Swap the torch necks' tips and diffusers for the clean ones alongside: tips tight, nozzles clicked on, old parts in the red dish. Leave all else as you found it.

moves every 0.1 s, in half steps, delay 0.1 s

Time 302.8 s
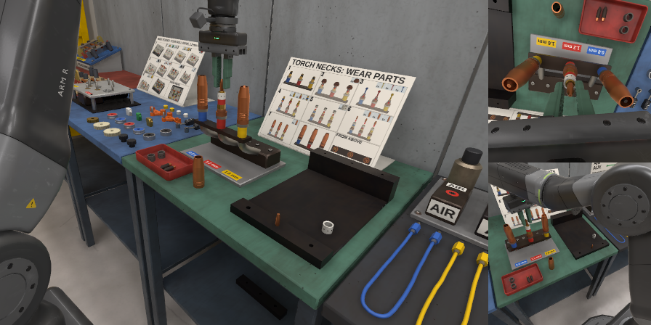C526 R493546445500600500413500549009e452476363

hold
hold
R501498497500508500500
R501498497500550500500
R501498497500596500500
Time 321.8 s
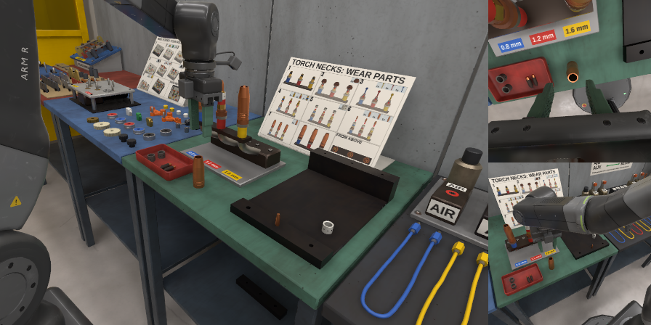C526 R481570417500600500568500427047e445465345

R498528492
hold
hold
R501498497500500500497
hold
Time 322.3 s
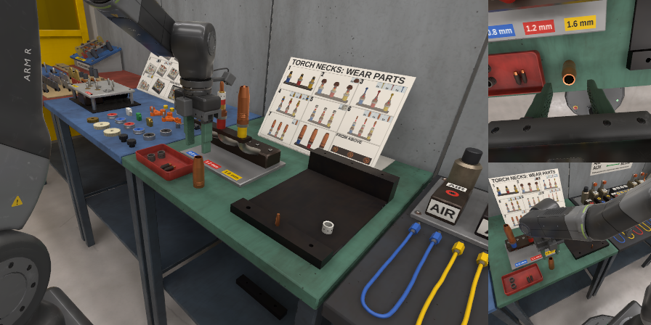C526 R481576415500600500570500429051e446466346

hold
hold
hold
R497524499
R497550499
R498566501
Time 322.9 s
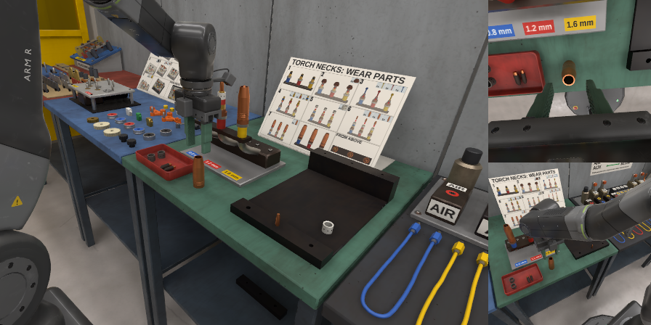C526 R481579415500600500570500429048e446467349

R500566500
R499562498
R499552498
R499530498
hold
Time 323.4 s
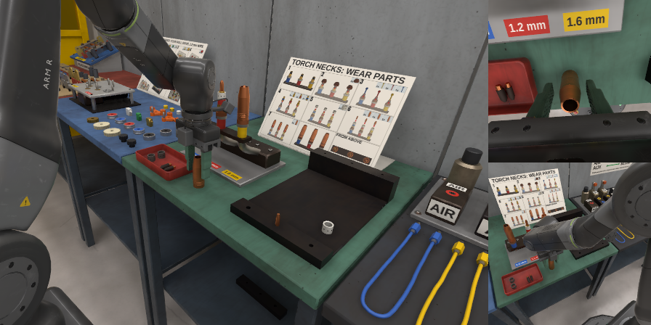C526 R481595416500600500570500429048e449472358

hold
R501498497500500500460
R501498497500500500460
R501498497500500500460
hold
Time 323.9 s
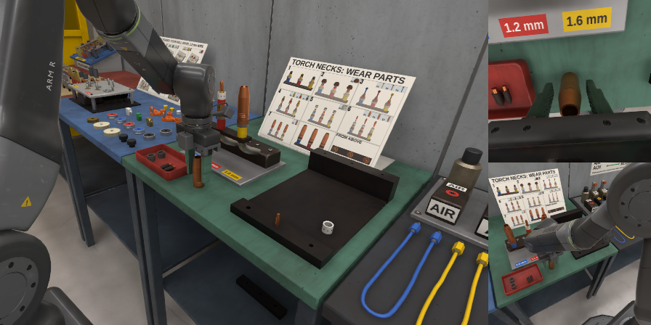C526 R481596416500600500570500429046e449472358

R500498500500500500465
hold
R499498498
hold
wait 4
R502474499
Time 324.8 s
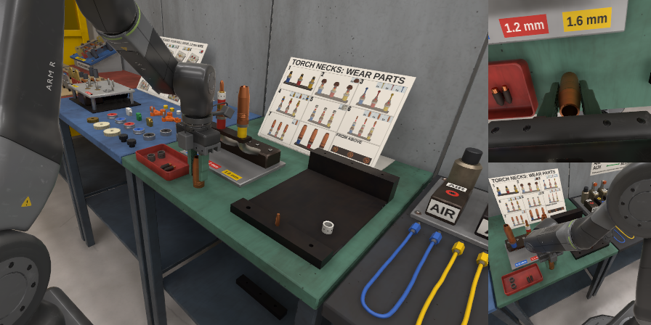C526 R481596416500600500570500429029e449472358

R504446502
R508420509
R511406519
R513398527
R512396528
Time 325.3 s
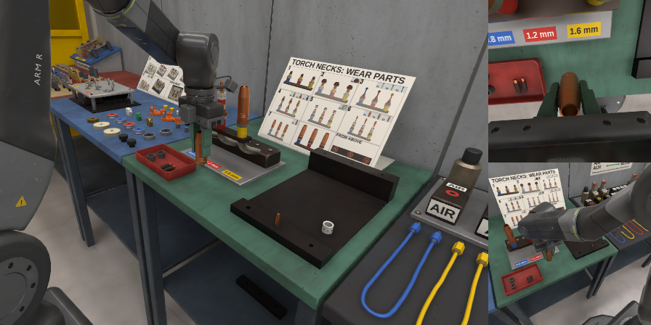C526 R483575420500600500570500429029e447468350

R509396527
R509396527
R512396528
R513398530
R511400535
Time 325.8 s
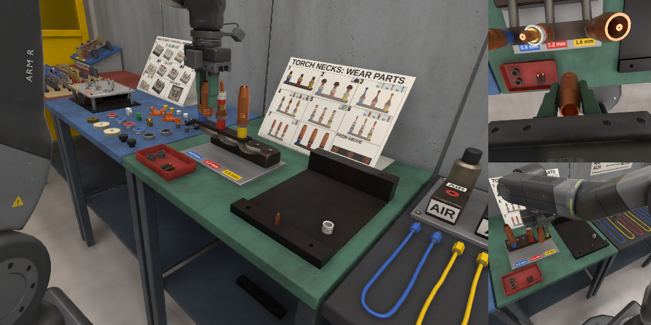C526 R486547428500600500570500429029e447466347

R514406543
R520422558
R525444567
R522480557
R515508538
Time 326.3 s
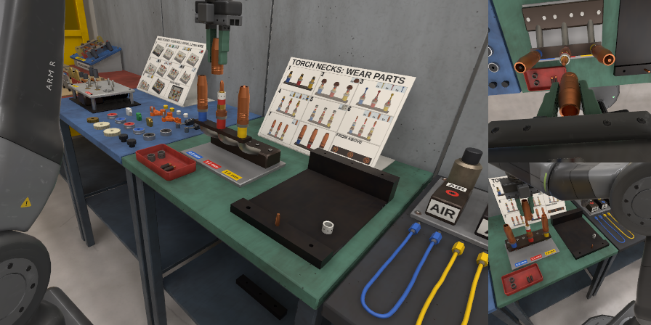C526 R491530443499600499570500429029e451473360

R507512517
R504504502
hold
hold
R499516498
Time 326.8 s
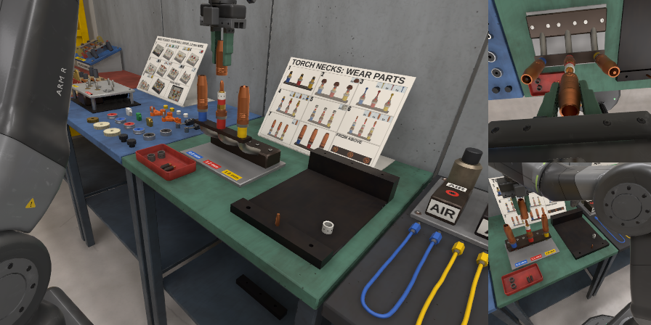C526 R493532445500600500570500429029e451475362

R499534498
R501536497
R501528497
R501522497
R501518497
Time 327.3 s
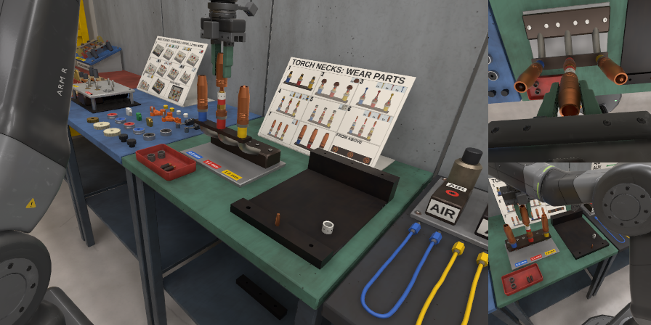C526 R493540445500600500570500429029e452475363

R501514497
R501512495
R500512496
R500512496
R499514498
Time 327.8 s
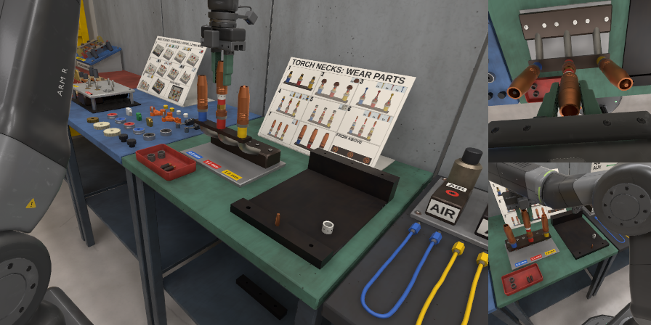C526 R493544445500600500570500429029e452475363

R501514497
R499512498
R499512498
R499520498
R501530497
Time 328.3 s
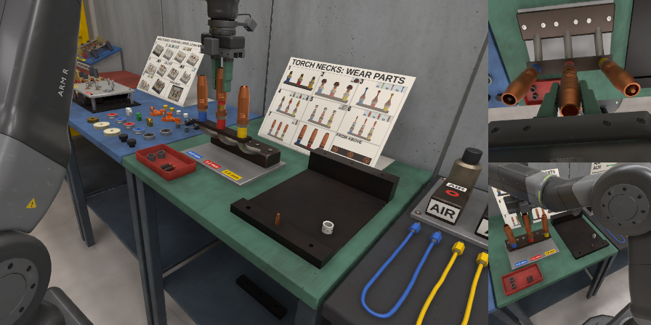C526 R493550445500600500570500429029e452476364

R501530497
R501524497
R501520497
R499516498
R499508498
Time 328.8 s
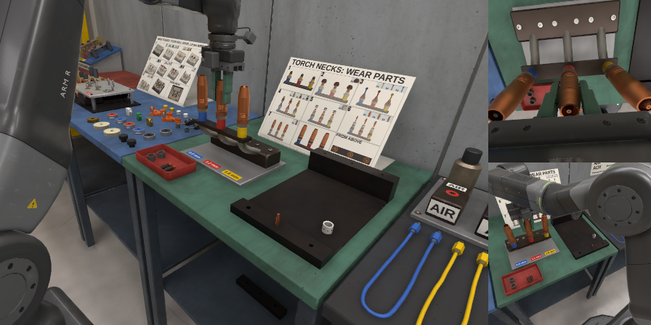C526 R493555445500600500570500429029e452476365

hold
hold
R501500497
R501496497
hold
hold
R501496497500500500518
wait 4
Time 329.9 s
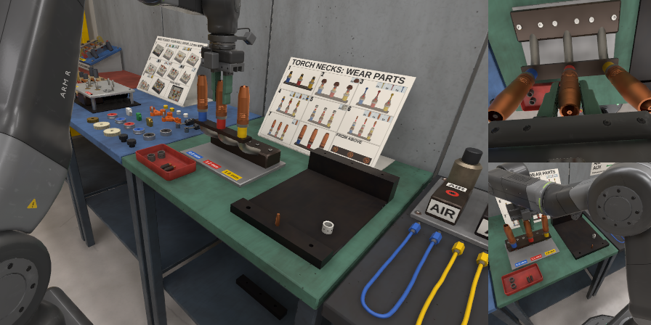C526 R493555445500600500570500429045e452476365

hold
R498486497
R498460497
R500438496
R501428497
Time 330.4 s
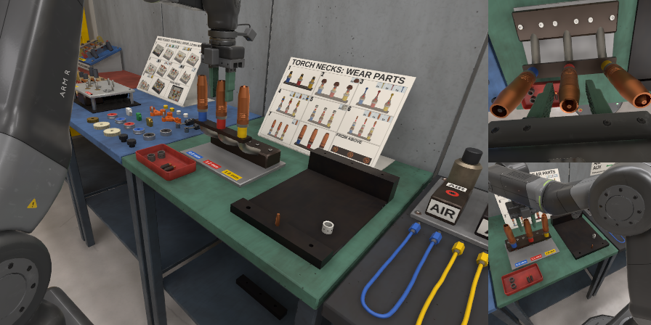C526 R493550445500600500570500429047e452475363

R490430506
R472438523
R453462543
R439494559
R443524554
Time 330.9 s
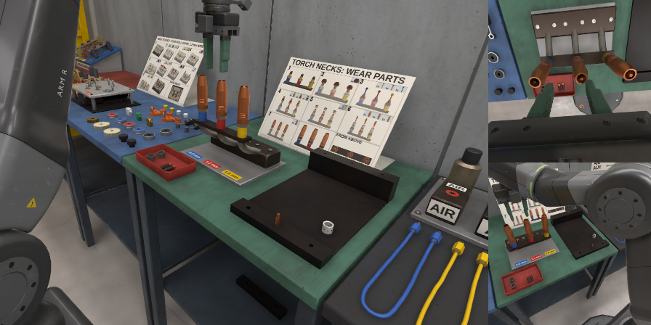C526 R484536454500600500570500429047e449478369

R464542533
R485552514
R495558503
R500558500
R501552497
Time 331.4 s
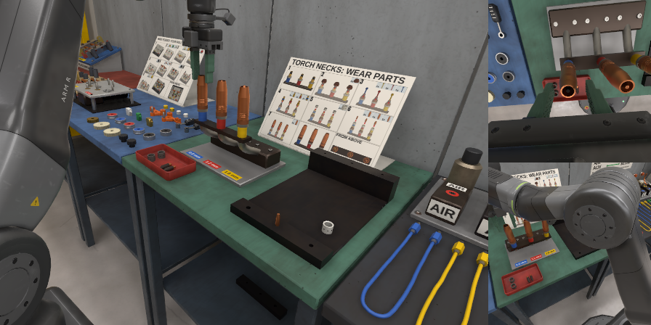C526 R479549459500600499570500429047e447482373

R501536497
R501516497
hold
hold
R500498496502500499460
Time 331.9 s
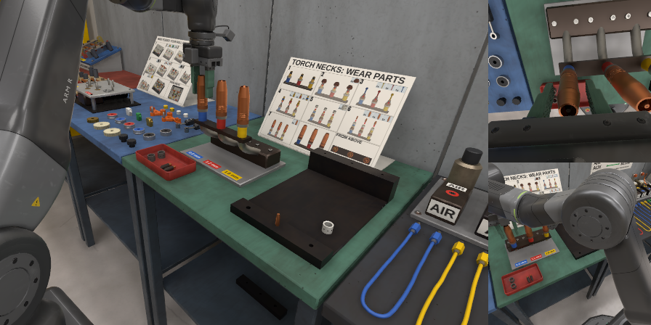C526 R479555459500600500570500429047e447482374

R500498496502500499460
R501496497500500500460
hold
hold
R501500495500500500470
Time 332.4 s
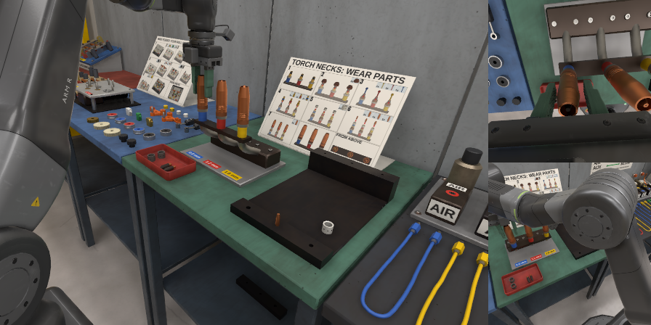C526 R479555460500600500570500429029e447482373

hold
hold
hold
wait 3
R500474496
R498448497
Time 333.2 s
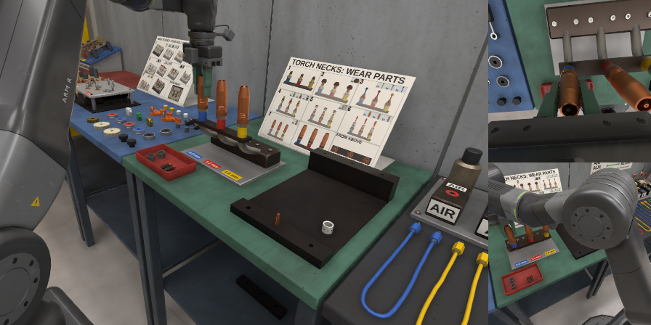C526 R479554459500600500570500429029e447482373

R501428497
R502426499
R502428499
R500432496
R499446475
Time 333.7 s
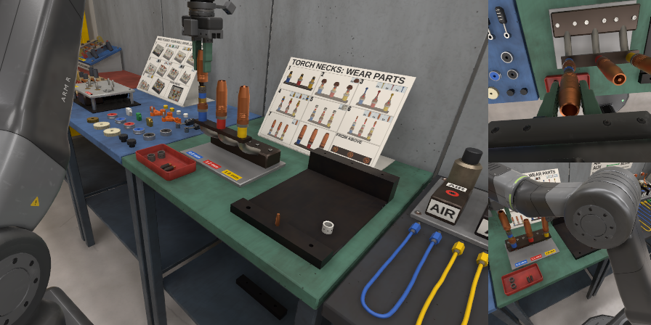C526 R479534459500600500570500429029e447481372

R501468453
R501502430
R500538417
R500568421
R499584436
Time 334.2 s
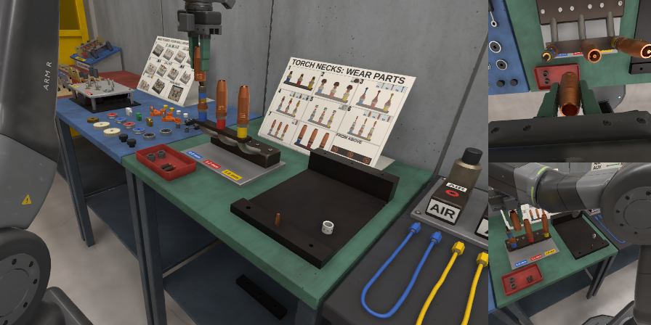C526 R479542441500600500570500429029e445471357

R501590446
R502590448
R503592450
R503594450
R504592447
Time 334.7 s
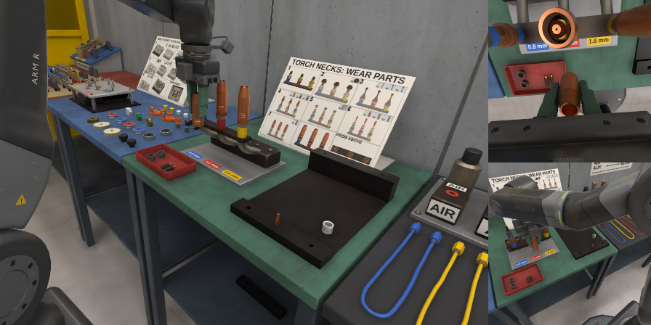C526 R479565429500600500570500429029e445468352

R504592444
R506592443
R508588449
R506570466
R503552482
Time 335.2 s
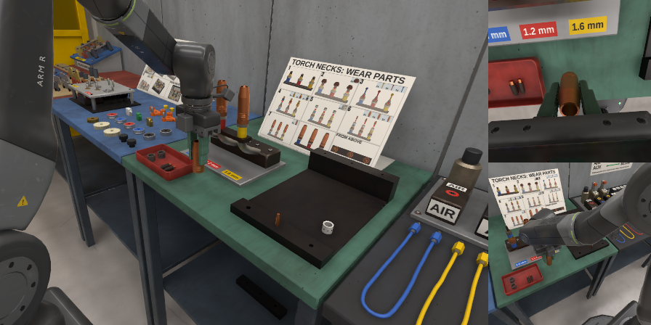C526 R481590416500600500570500429029e448470355

R499536491
R499526494
R498512497
R499502498
hold
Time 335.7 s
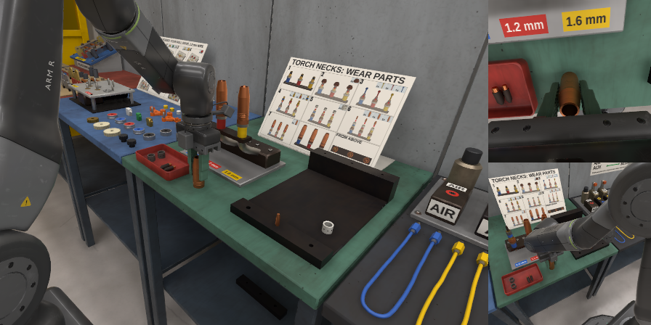C526 R481595416500600500570500429029e449472358

hold
R499502498500500500518
hold
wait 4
R501484497
R501458497
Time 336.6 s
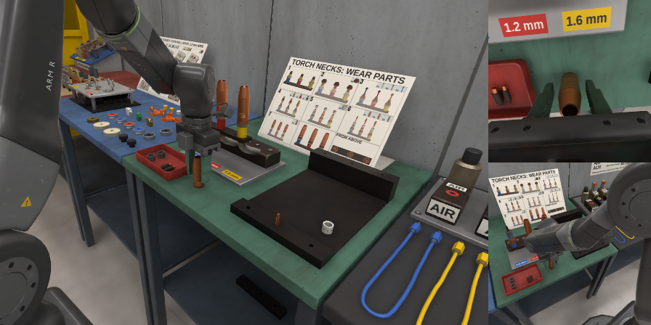C526 R481595416500600500570500429047e449471357

R499434498
R499422498
R500416512500502500496
R500412532500506500500
R495412551500522500492
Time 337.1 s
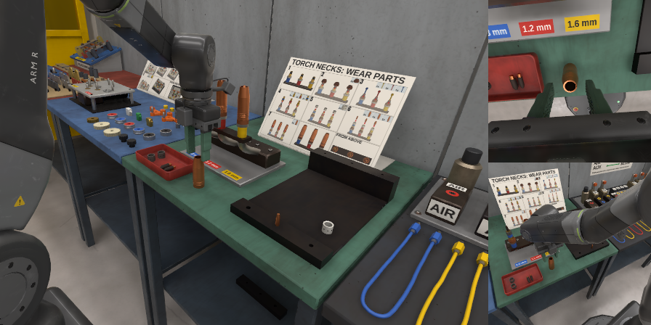C526 R481574419500600500569500428047e446467348

R492412562500548500500
R491414568500574500487
R494414569500594500500
R496418565500606500495
R498424559501610502500
